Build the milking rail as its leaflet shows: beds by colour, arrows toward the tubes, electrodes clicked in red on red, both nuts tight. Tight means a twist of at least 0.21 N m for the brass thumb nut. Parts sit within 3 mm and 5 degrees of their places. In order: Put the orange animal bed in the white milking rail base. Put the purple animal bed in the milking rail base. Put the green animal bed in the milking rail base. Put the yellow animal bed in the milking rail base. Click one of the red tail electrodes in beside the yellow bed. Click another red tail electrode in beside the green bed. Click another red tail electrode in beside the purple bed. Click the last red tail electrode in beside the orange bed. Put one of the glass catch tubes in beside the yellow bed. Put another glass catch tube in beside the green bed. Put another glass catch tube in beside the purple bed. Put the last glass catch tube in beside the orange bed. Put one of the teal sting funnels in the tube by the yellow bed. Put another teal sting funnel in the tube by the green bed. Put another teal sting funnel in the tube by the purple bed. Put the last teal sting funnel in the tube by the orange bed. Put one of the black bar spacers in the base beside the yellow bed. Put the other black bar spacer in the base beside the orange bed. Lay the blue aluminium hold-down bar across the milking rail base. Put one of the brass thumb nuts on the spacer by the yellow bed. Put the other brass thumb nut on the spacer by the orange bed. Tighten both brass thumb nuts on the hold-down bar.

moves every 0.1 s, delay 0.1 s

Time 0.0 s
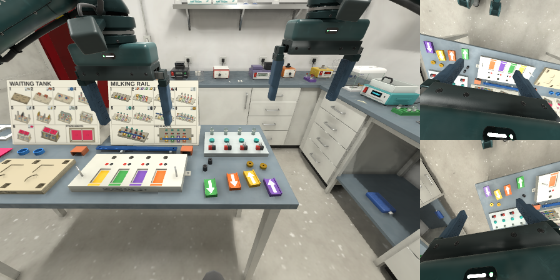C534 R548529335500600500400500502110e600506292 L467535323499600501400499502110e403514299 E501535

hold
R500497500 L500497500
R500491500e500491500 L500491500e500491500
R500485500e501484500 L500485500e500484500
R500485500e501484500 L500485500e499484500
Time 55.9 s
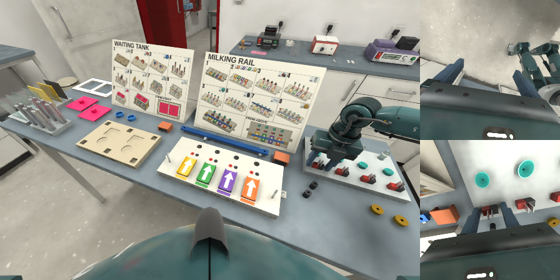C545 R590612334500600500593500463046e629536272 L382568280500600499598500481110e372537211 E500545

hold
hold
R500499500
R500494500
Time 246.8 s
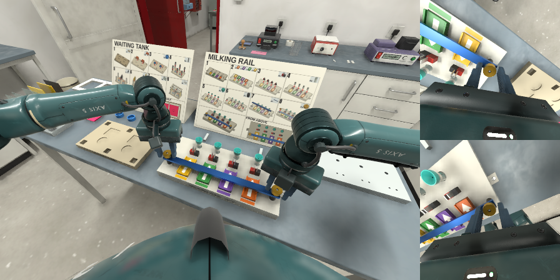C545 R545601305500600500585500447034e618549288 L468600338499600500400499496034e400542303 E500545

R500500500500447500500e500495501 L500500501500447500500e501499501
R500500500500447500500 L500500500500447500500
R500500500500448500500 L500500500500448500500
R500500501500448500500 L500501500500448500500
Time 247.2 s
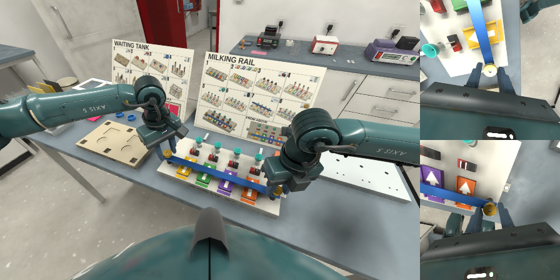C545 R545601305500600500597500524034e618547288 L467600338499600500432499426034e400542303 E500545

R500500501500447500500 L500500500500447500500
R500501500500447500500e502495500 L500500500500447501500
R500501500500448500500 L500500500500447501500
R500500500500448500500 L500501500500448500500
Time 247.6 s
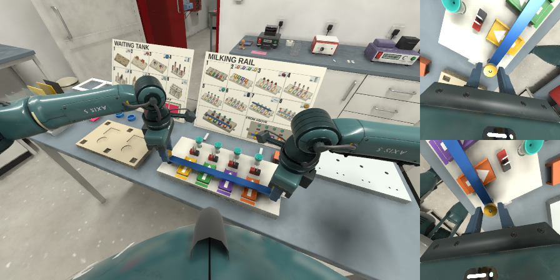C545 R546601306500600500552500585034e618546288 L467600338499600499504499400034e401544303 E500545

R500500500500447500500 L500501500500448500500
R500501500500447500500 L500500499500447500500e500499500
R500501500500448500500 L500500500501447500500
R500500501500448500500 L499500500501447501500
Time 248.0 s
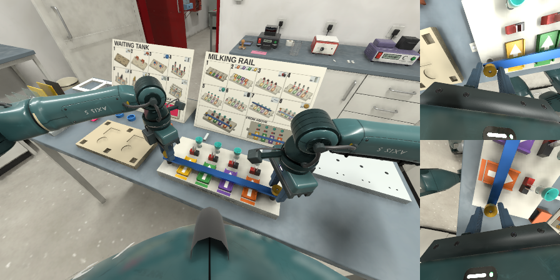C545 R545602306500600500477500597034e618545288 L466600338500600499574499432034e401545303 E500545

R500500501500447500500e501496500 L499501500500448500500
R500500500500447500500 L500501500500448500500
R500500499500447500500 L500500500500447500500
R500501499499448500500 L501500500500447500500
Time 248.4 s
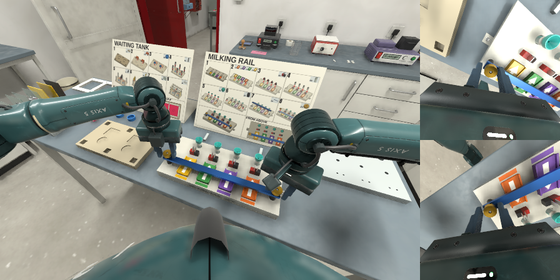C545 R545602306500600500415500552034e618544288 L466600337500600499600500504034e400546303 E500545

R500501500500448500500 L500500500500448500500
R500500500500447500500e499496501 L500500499500448501500
R500500500500447500500 L500500499500447501500
R500500500500448500500 L501501500500447500500e500501500
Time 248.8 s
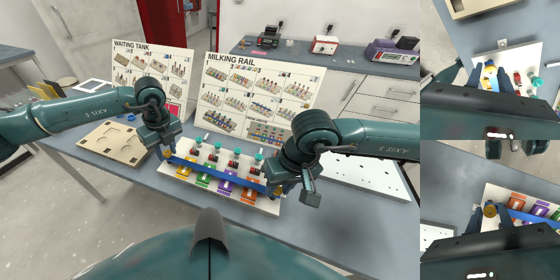C545 R545602306500600500403500476034e618543288 L467600336500600500568500573034e401547303 E500545

R500499500500448500500 L500501500500448500500
R500499500500459500483 L500500500500459500483
R500500500500480500500 L500500500500480500500
R500500500500495500500 L500500500500495500500
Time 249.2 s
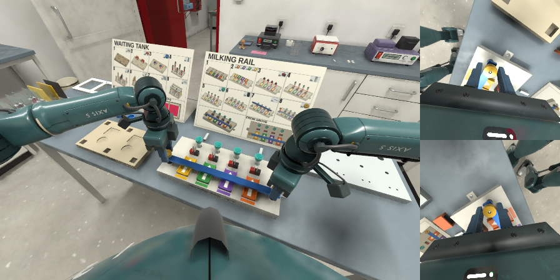C545 R545601306500600500437500422027e618543288 L468600336501600500509500600030e401548303 E500545

hold
hold
hold
R499500499500512500500 L500500499500512500500
R500500499500533500500e500499500 L500500499500533500500
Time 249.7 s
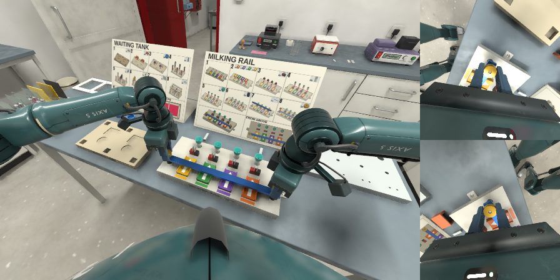C545 R545601306500600500438500421026e618543288 L467600337501600500508500600025e401548302 E500545

R500500499500547500500 L499500499500547500500
R500500499500552500500 L499500499500552500500
R500500499500553500500 L499500499500554500500
R500500500500553500500e500500500 L499500499500554500500
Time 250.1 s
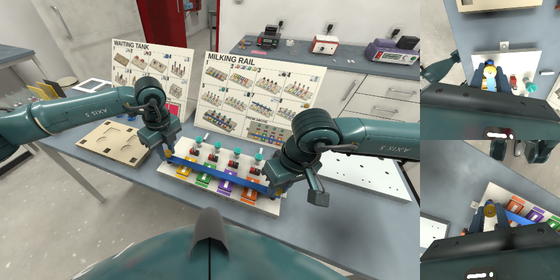C545 R545601306500600500402500480026e618543288 L467600336501600500570500571025e401547302 E500545

R501500500500553500500 L499500499499553500500
R501500499500553500500 L499499499499553500500
R501500499500553500500 L499499499500553500500
R501500499500552500500 L499499499500553500500
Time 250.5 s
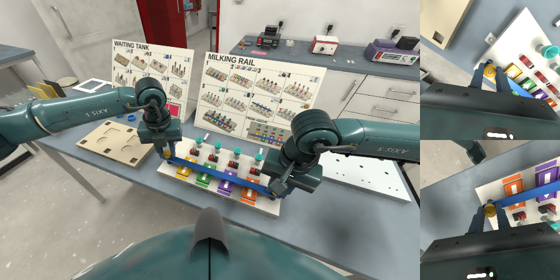C545 R545602306500600500412500547026e618544288 L466600337500600499599500510025e401546303 E500545

R501500499500552500500 L499499499499554500500
R501500499500553500500e501501499 L499499499499554500500
R501500499500553500500 L499499499500553500500e499495500
R501500499500553500500 L499499499500553500500
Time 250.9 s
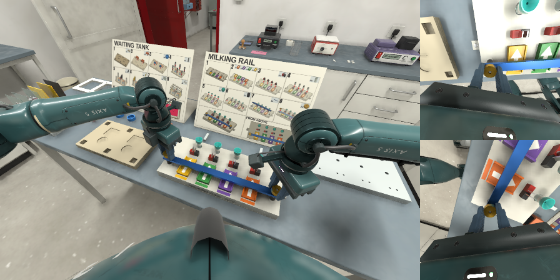C545 R545602306500600500471500596026e618545288 L466600337500600499577499437025e401546303 E500545

R501500499500553500500 L499499500499553500500
R501500499500553500500 L499499500499553500500
R501500499500553500500e501500499 L499499500500553500500
R501500499500553500500 L499498500500553500500
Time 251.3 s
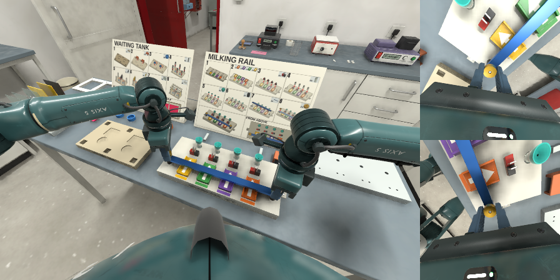C545 R545602306500600500547500588026e618547288 L467600338499600499510499401025e401544303 E500545

R500500499500552500500 L499498500499553500500
R500500499500552500500 L499499500499553500500
R500500499500553500500 L499498501500553500500e499494500
R500500499500553500500 L499498501500553500500
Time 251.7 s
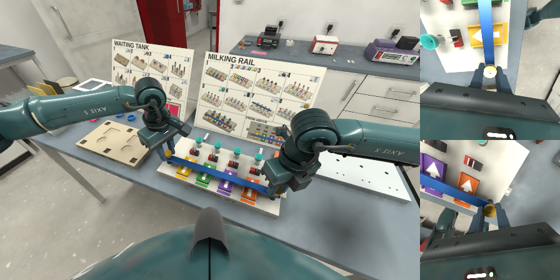C545 R545602306500600501598500519026e618547288 L467600338499600500429499429025e400544303 E500545

R500500499500552500500 L499498500500553500500
R500500499500552500500e500500500 L499498500500553500500
R499500499500553500500 L499498500500553500500
R499500499500553500500 L499498501500552500500
